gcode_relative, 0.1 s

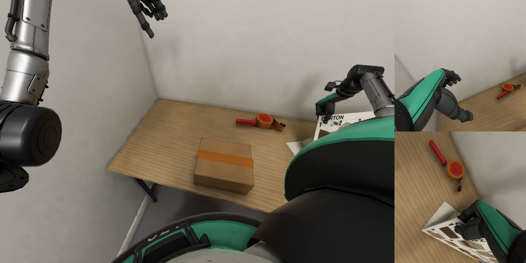R 262 -752 1042, -51 2 -86, 82 -26 -50, 0, tips 16 40 124, 22 51 125, 4 53 124, -13 53 121, -28 53 110. L 587 -117 1392, -6 -50 -86, -74 60 -29, 85, tips 15 3 124, 21 -97 125, 4 -97 125, -12 -97 122, -27 -96 106. Base. Camera 75 -31 1476, 61 -26 -75, -39 -92 0

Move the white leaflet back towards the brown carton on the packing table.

T1 G91 G1 X0.6 Y4.1 Z-0.3
T1 M100 (index) -0.3 -1.5 -1.2
T2 G91 G1 X0.0 Y0.0 Z0.0 A0.0 B0.0 C0.0 S84.6
